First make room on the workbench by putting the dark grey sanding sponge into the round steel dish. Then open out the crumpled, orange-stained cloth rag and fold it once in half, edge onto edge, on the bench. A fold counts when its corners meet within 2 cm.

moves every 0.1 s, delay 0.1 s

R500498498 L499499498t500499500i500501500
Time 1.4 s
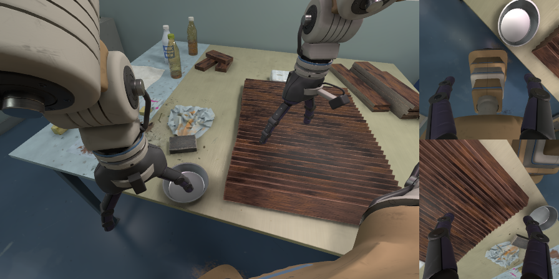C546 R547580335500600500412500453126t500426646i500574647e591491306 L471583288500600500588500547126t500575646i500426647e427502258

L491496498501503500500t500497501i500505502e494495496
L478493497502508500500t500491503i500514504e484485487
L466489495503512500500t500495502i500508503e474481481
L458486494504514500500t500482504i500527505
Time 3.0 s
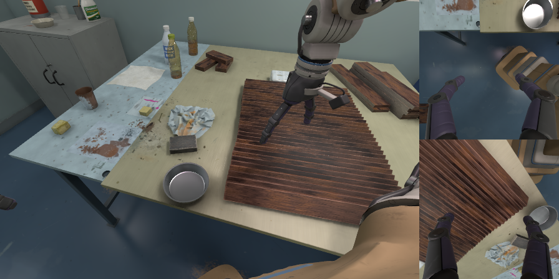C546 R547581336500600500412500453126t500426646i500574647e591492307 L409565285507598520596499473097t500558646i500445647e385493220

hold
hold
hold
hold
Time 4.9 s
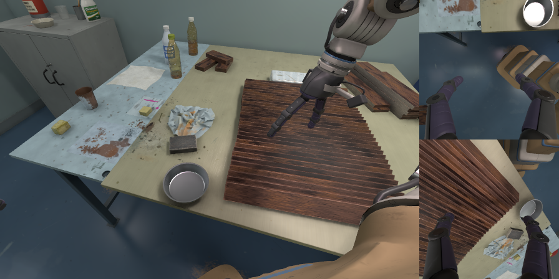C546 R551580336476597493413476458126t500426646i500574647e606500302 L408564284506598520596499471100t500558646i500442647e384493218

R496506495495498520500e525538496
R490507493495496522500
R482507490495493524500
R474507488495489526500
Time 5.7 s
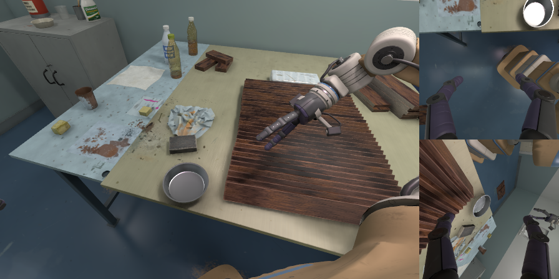C546 R530585328424554465467420449126t500426646i500574647e619542305 L407564284506598520596500471100t500558646i500442647e384493218

R446499488498484521500e461539531
R448502492498486514500e455525533
R449503492500487508500e452513532
R451503490503486505500e449501531
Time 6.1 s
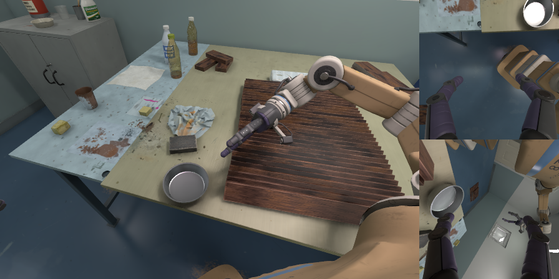C546 R507585323423530444504414449126t500426646i500574647e602559318 L408564284506598520596500471100t500558646i500442647e384493218

R454504488506485501500e445490531
R457505488509484498500e443480525
R463506490513485495500e444471522
R469506495517486493500e445463517
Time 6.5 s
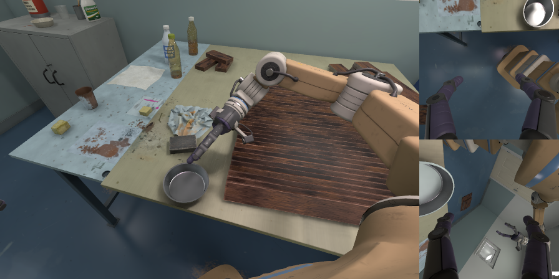C546 R487588318439536430519420443126t500426646i500574647e579556331 L408564284506598520596500471100t500558646i500442647e384493218

R476505502520487491500e447456508
R482504510522488489500e446451502
R489504516523490488500e451453495
R496503521522492487500e456457491
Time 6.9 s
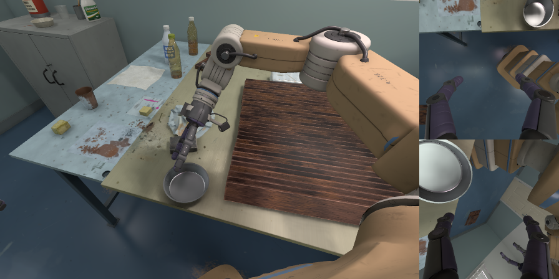C546 R478591321460563434521436426126t500426646i500574647e556538336 L408564284506598520596500471100t500558646i500442647e384493218

R502501525521495486500e461461486
R506497528521497487500e465465482
R507491530521497488500e468469481
R508486531521498489500e471471479
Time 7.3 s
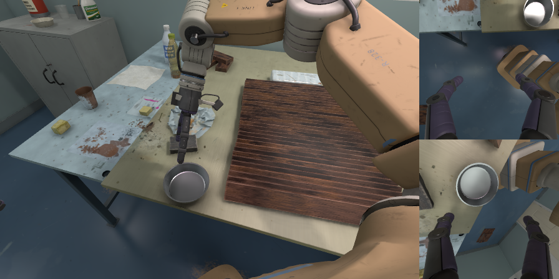C546 R480592334479587455517458411126t500426646i500574647e540520331 L408564284506598520596500471100t500558646i500442647e385493218

R508481531520500490500e475474479
R508478529518500491500
R508476526517500493500
R507477521515501494500
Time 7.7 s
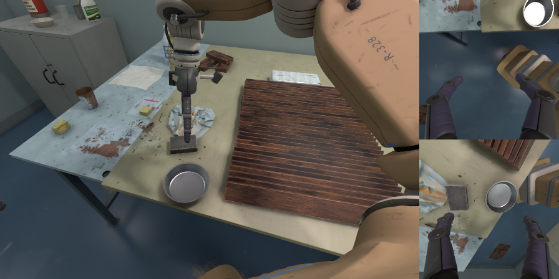C546 R483584349493598482514483403126t500426646i500574647e530509322 L408564284506598520596500471100t500558646i500442647e385493218

R506479517512501495500
R505483512509500497500
R504488507506500498500
R503493503
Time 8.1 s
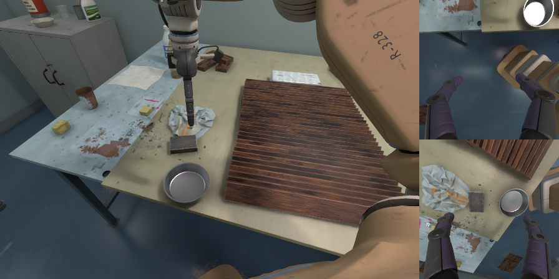C546 R485575357499600498513498401126t500426646i500574647e526503316 L408564284506598520596499471100t500558646i500442647e385493218

R502498500
hold
hold
hold
hold
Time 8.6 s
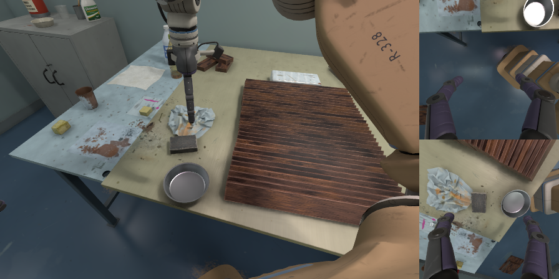C546 R485574358500600499513499401126t500426646i500574647e525503315 L408564284506598520596499471100t500558646i500442647e385493218

R502499498501500500500
R503499498
R503498497
R503499497
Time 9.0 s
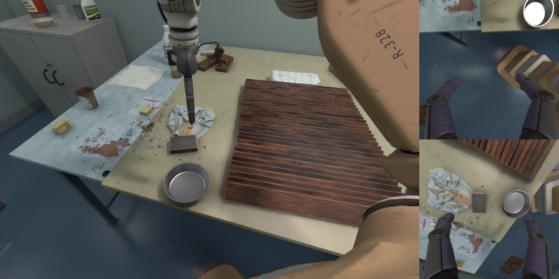C546 R486574358500600500513500401126t500426646i500574647e525502315 L408564284506598520596499471100t500558646i500442647e385493218

hold
hold
hold
R501503499e496506499 L501502499e498507504
R501509499e496512500 L502509499e495518507
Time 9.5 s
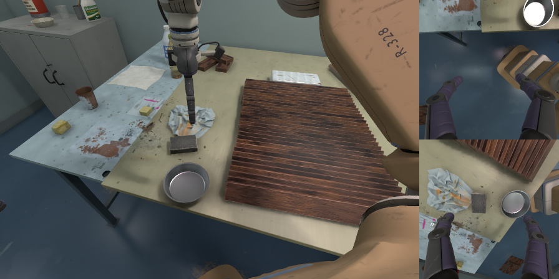C546 R486574357500600500513500401126t500426646i500574647e526502315 L408564284506598520596499471100t500558646i500442647e384493218

R502516499e497519501 L501516500e494526508
R502522499e498523502 L501521500e494531508
R502527498499500500500e499526504 L502526500e493534509
R502524498e499524504 L502524499e494532508
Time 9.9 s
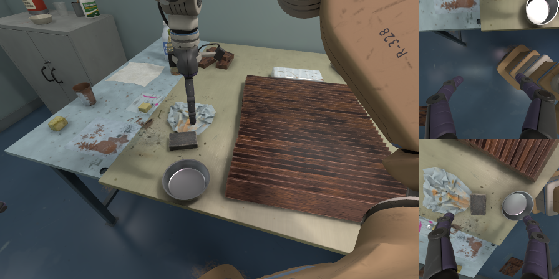C546 R486575357500600500513500401126t500426646i500574647e527502316 L408565283506598520596499472100t500558646i500442647e382497220

R502520499e498523503 L501520499e495529507
R502519499e498522502 L501519499e496527506
R501520498e498523503 L501520499e497527507
R501521498e498523504 L501520499e497526506
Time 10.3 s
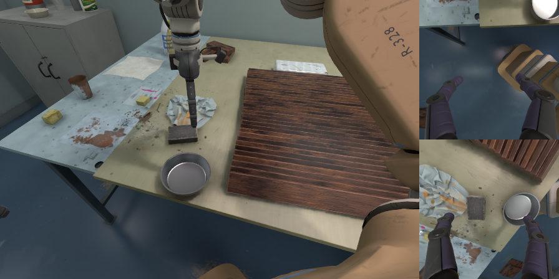C546 R487576355500600499513499401126t500426646i500574647e528502316 L409566282506598520596499471100t500558646i500442647e380500221

R502519499e498522503 L501518499e498523505
R502517499e498521503 L501517499e499520504
R502516498e498520503 L502516499e500519503
R502515498e498520502 L502514499e500518502
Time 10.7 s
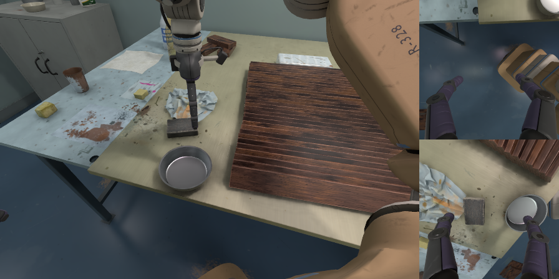C546 R487576354500600499513499401126t500426646i500574647e529502316 L410566281506598520596500471100t500558646i500442647e380502221

R501510499e497518500 L501510499e501515502
R501503499501500500500e496511500 L501503499e501508501
hold
R502499498
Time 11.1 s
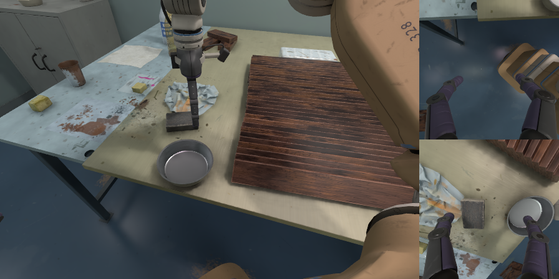C546 R488574353500600500513500401126t500426646i500574647e530501315 L410564279506598520596499471100t500558646i500442647e380500219

hold
hold
R499502501t500502500i500499500
R497504503501500501500t500504501i500494502
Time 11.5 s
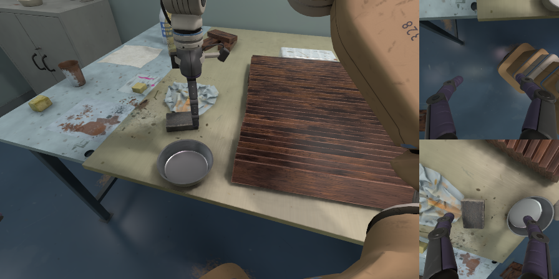C546 R488574353500600500513500401126t500426646i500574647e530501315 L410564280506598520596499471100t500558646i500442647e380500220

R496505504t500504500i500496500
R496505504501501501500t500503501i500495501
R495505504502500502500t500507502i500490503
R496505503t500503499i500497499
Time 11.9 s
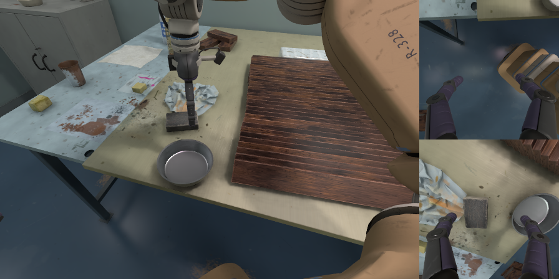C546 R485576355499600502512502401121t500430647i500568648e528503316 L410564280506598520596499471100t500558646i500442647e380500220

R496505503501500501500
R495505504t500501498i500501497
R496505504502500501500t500503500i500499499
R496504504t500504500i500496499
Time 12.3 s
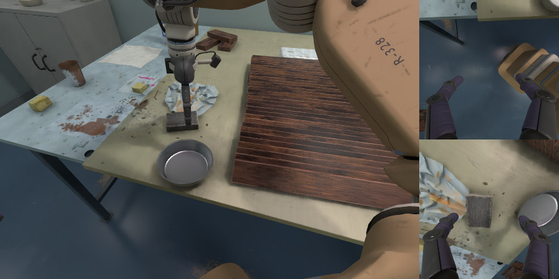C546 R483579357498600503513503401113t500434646i500564647e526506316 L410564280506598520596499471100t500558646i500442647e380500220

R496504504501500502500t500504500i500495500
R496505503t500504500i500495500
R496505503502500501500i500495500
R496504503502500501500t500508500i500495500
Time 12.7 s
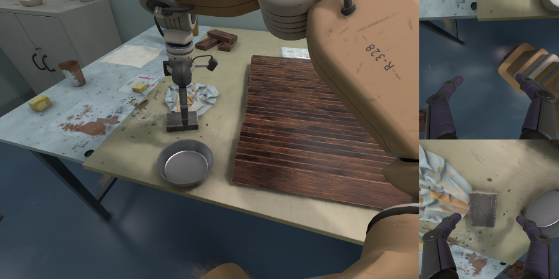C546 R481582360496600505513505401103t500439646i500559647e524508317 L410564280506598520596500471100t500558646i500442647e380500220

R497504503t500502500i500495500
R498505502501501501500t500507500i500495500
R498505502502501502500t500501500i500495500
R498506502t500502500i500495500
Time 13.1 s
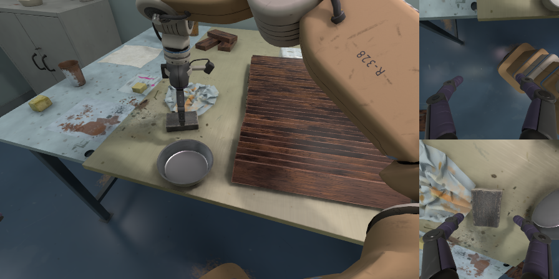C546 R478584361495600507512507401091t500445646i500553646e523510317 L410564280506598520596499471100t500558646i500442647e380500220

R498511502t500502500
R497517502t500503500i500496500
R499520501t500504500
R500520500t500504500
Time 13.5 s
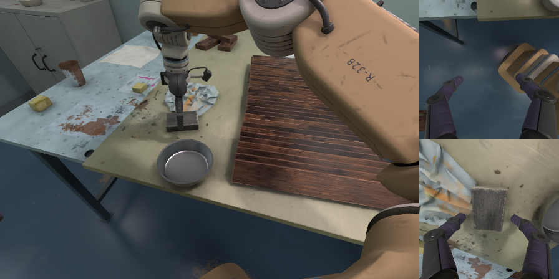C546 R477590363494600507512508401084t500448646i500548646e522514318 L410564280506598520596499471100t500558646i500442647e380500220

R502512499
Rt500501500i500495500
Rt500505500i500488500
Rt500501500i500497500
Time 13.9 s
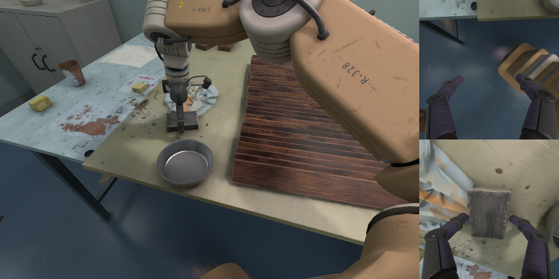C546 R477595363494600508512508401078t500451646i500545646e522517320 L410564279506598520596499471100t500558646i500442647e380500219

Rt500506500i500492500
Rt500502500i500502500
Rt500503500
Rt500502500i500494500
Rt500506500i500487499
Rt500509499i500482497
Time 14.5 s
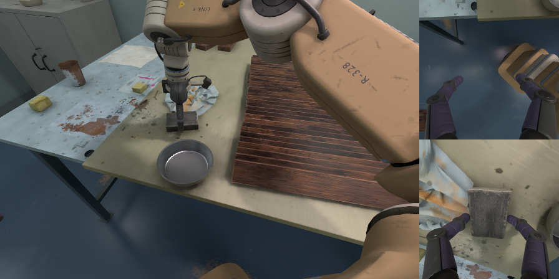C546 R477595363494600508512508401068t500456646i500541647e522517320 L410564279506598520596499471100t500558646i500442647e380500220

Rt500513498i500480496
Ri500485497
Rt500508499i500491499
Ri500495500
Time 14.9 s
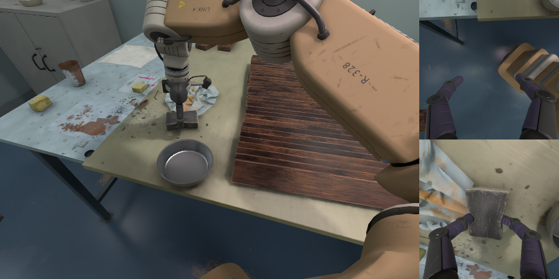C546 R477595363494600508512508401046t500464645i500526645e522517320 L410564280506598520596499471100t500558646i500442647e380500220

Rt500504500i500497500
Rt500503500i500497500
Rt500502500i500498500
Rt500502500
